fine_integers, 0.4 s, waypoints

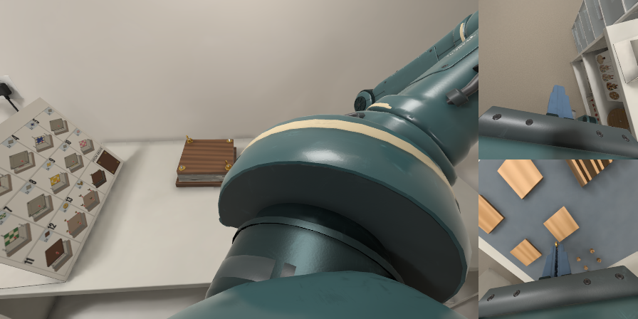R -13 -601 109, 0 0 -100, 5 -100 0, 2. L 428 251 203, 37 -1 -93, -1 -100 0, 0. Base. Head -64 40. Camera 66 -77 523, 33 -69 -64, -90 -43 0
-1280,-60062,10875,31380,850,-26,203,42844,25096,20277,30790,-70,5988,0,0,0,0,-11222,6989

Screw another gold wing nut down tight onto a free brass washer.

13823,-54890,13001,30811,6038,53,0,42837,25102,20262,30785,-71,5977,0,4,1,1,-11212,6990
